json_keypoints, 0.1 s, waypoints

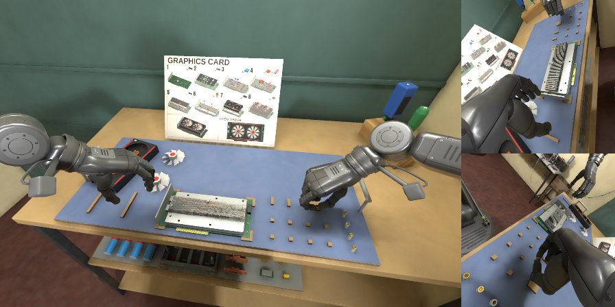R 466 -141 58, -3 8 -100, -25 96 8, 0, tips 17 35 106, 19 56 108, 7 43 71, -10 40 63, -22 39 57. L 411 291 121, 0 0 -100, -65 76 0, 58, tips 15 -10 124, 21 -83 126, 4 -83 125, -12 -84 122, -27 -85 109. Base. Camera 146 14 516, 73 12 -68, 14 -99 -2
{"right": {"points": [469.2, -149.9, 177.3, 468.6, -150.2, 56.9, 463.6, -131.0, 58.5], "thumb": [17.5, 34.6, 106.2], "index": [18.6, 55.9, 108.0], "middle": [6.8, 43.3, 70.9], "ring": [-9.7, 40.4, 63.3], "little": [-21.7, 39.3, 56.9]}, "left": {"points": [410.9, 291.1, 240.6, 386.2, 320.4, 120.4, 436.5, 260.9, 120.8], "thumb": [15.1, -10.2, 124.3], "index": [21.0, -83.2, 125.6], "middle": [4.4, -82.9, 125.2], "ring": [-12.2, -83.9, 121.7], "little": [-27.1, -85.5, 109.0]}, "base": [0.0, 0.0, 0.000]}

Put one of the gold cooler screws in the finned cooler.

{"right": {"points": [473.5, -90.5, 177.2, 473.2, -90.6, 56.8, 468.1, -70.9, 58.5], "thumb": [17.6, 35.8, 106.2], "index": [18.4, 55.1, 107.2], "middle": [6.7, 43.3, 70.8], "ring": [-9.9, 40.8, 63.8], "little": [-21.4, 39.3, 57.7]}, "left": {"points": [411.7, 291.4, 241.3, 386.8, 321.0, 121.2, 436.3, 260.8, 121.4], "thumb": [15.0, -10.3, 124.3], "index": [20.9, -84.0, 125.6], "middle": [4.4, -83.0, 125.1], "ring": [-13.2, -83.8, 121.7], "little": [-27.0, -85.5, 108.9]}}
